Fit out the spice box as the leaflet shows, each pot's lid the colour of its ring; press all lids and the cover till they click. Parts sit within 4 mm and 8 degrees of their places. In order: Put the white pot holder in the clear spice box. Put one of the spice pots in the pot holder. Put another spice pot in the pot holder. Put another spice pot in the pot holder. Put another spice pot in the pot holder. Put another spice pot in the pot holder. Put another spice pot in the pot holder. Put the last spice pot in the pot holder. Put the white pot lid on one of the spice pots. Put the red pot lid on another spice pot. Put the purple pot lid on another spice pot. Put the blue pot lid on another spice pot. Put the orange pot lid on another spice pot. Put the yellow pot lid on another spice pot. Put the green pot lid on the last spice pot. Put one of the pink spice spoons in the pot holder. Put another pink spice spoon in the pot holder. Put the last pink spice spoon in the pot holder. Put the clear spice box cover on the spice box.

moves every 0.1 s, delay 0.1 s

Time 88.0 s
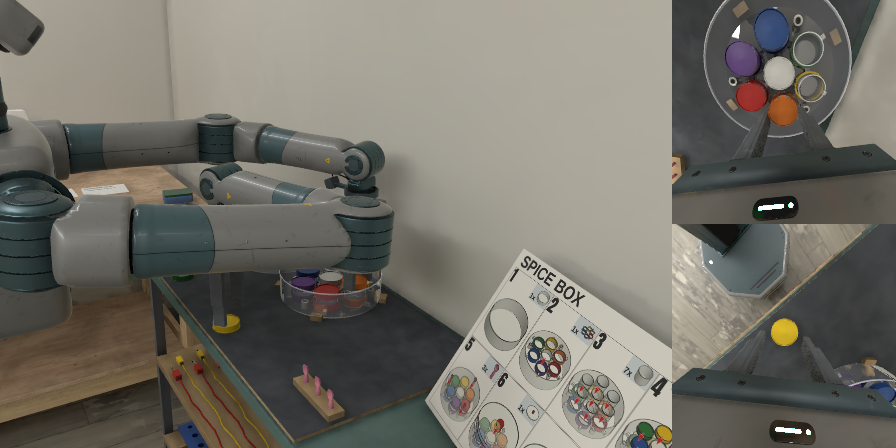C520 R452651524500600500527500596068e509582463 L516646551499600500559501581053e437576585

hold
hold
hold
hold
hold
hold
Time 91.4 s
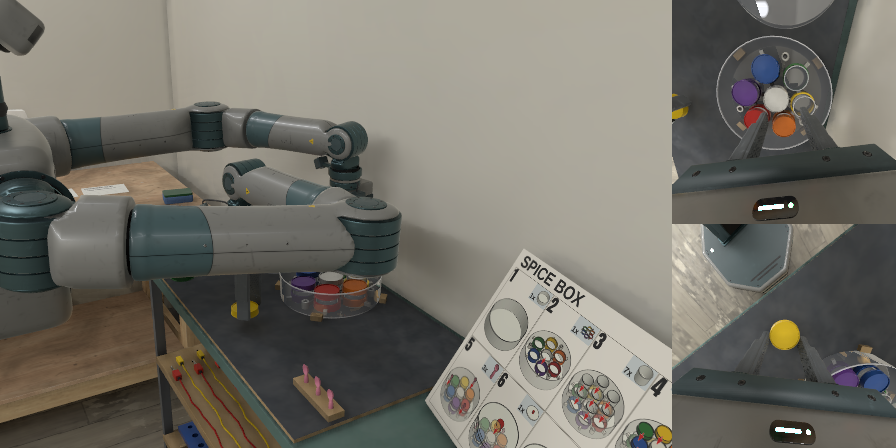C520 R463648525499600501519500598054e511580456 L506638563500600500571500570060e428572599

R531482510500492499500 L441500543500518501500
R540478515500489500500 L439502538500518501500
R550475522500487500500 L437503534500518501508
R556478529500485499500 L435502528500518501500
R557484533500483499500 L434501523500518501500
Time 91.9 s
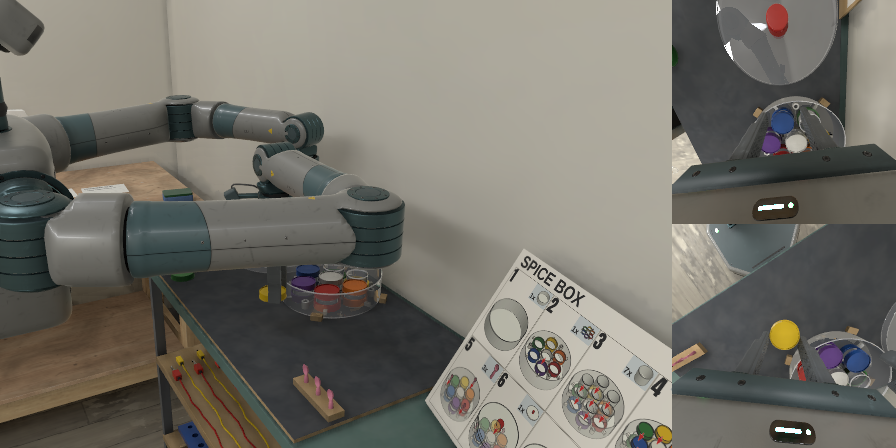C520 R477640530499600500506500600054e512575453 L483638581500600500586500550060e407573620

R554491538500483499500 L432501516500518501500
R552495543501482499500 L429502510500518502500
R549497549501482499500 L429508505500518502500
R547497554501482498500 L429514501499518502500
R544501559501483498500 L430520496499518501500e446509516
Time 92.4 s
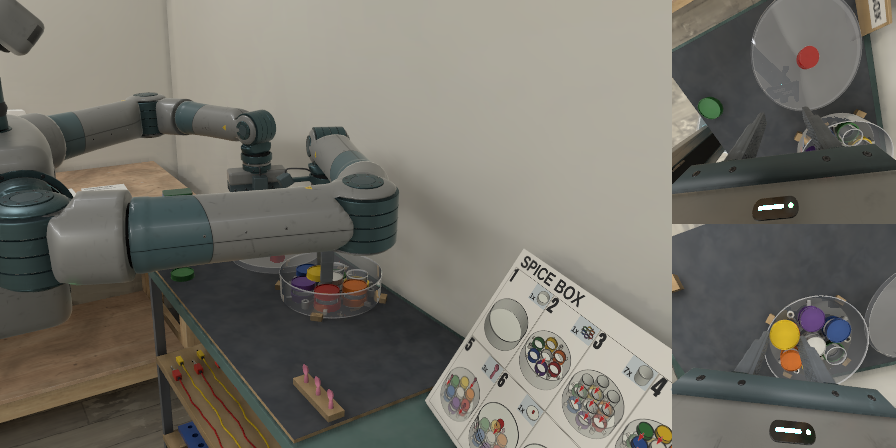C520 R500636545498600499482500598054e510573461 L456639589500600501596500527068e384574634

R541506560501483498500 L430523491499517501500e447510513
R533514552501486498500 L430524485500517501500e451511510
R524519539501489498500 L432523481500516501500e455513507
R514520524 L441518479500516501500e465510504
R506517512 L453512479500515501500
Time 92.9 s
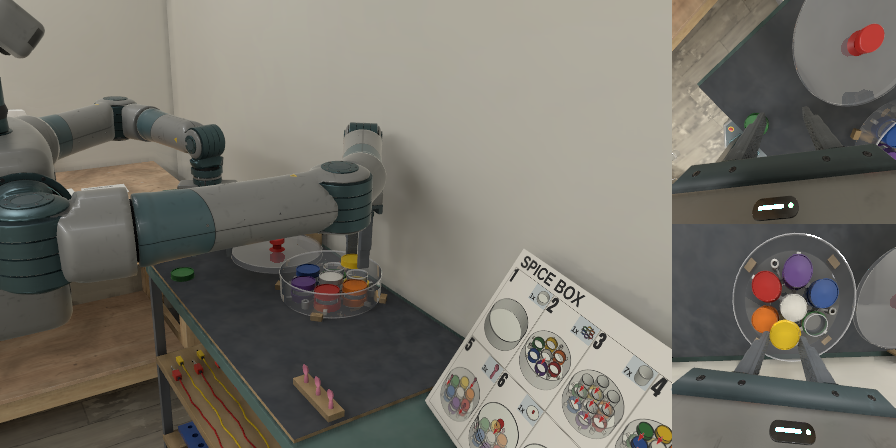C520 R516639566499600499462500592054e502574482 L429648587500600501600500504068e362578640

R502513504 L471506485499511501500
R500509500 L484503491
hold
R499503499 L497500498
hold
